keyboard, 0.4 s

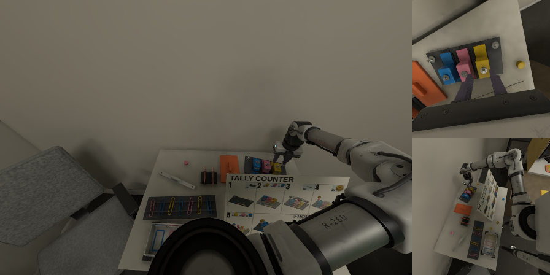R 381 592 417, 1 100 1, 97 0 -24, 37. Base. Camera 693, 0 71 71, 100 0 0

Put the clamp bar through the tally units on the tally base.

> a64 r23 s1 q13 x4
